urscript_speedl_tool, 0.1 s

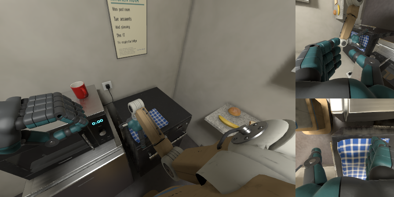R -73 662 408, -3 100 -2, -48 1 88, 156, tips 0 -96 180, 43 93 183, 14 93 183, -14 93 183, -43 93 183. L -236 265 206, 69 51 51, -38 86 -35, 26, tips 0 27 180, 43 -24 183, 14 -24 183, -14 -24 183, -43 -24 183. Head -31 39. Camera 735, 0 63 77, 100 0 0

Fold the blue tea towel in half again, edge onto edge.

speedl(in_tool([-0.054, 0.051, -0.088, -0.27, 0.08, 0.06]), a=5) # right
rq_move(0) # right
set_thumb([0.000, 0.000, 0.000]) # right
set_index([0.000, 0.000, 0.000]) # right
set_middle([0.000, 0.000, 0.000]) # right
set_ring([0.000, 0.000, 0.000]) # right
set_little([0.000, 0.000, 0.000]) # right
speedl(in_tool([0.000, 0.000, 0.000, 0.00, 0.00, 0.00]), a=5) # left
rq_move(181) # left
set_thumb([0.000, 0.056, 0.000]) # left
set_index([0.000, -0.058, 0.000]) # left
set_middle([0.000, -0.058, 0.000]) # left
set_ring([0.000, -0.058, 0.000]) # left
set_little([0.000, -0.058, 0.000]) # left
set_head([0.00, 0.00])
